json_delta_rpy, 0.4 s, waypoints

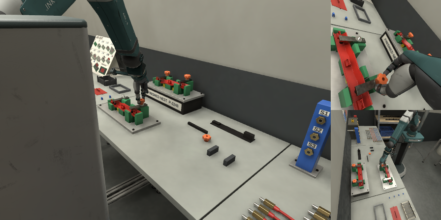R 490 -480 91, 0 0 -100, 65 -76 0, 17, tips 17 25 124, 14 70 125, 7 43 72. Base. Camera -302 -76 445, 75 -51 -42, -55 -83 3

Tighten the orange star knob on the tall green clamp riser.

{"arm": {"position": {"x": -0.2, "y": -0.2, "z": 0.8}, "rotation": {"roll": -0.2, "pitch": 0.0, "yaw": -0.2}, "grip": 0.11, "thumb": {"thumb_x": -19.7, "thumb_y": 5.7, "thumb_z": 0.1}, "index": {"index_x": 18.8, "index_y": -5.7, "index_z": 0.1}, "middle": {"middle_x": 0.0, "middle_y": 0.0, "middle_z": 0.1}}, "base": {"forward": 0.4, "left": 0.0, "turn_left": 0.0}}
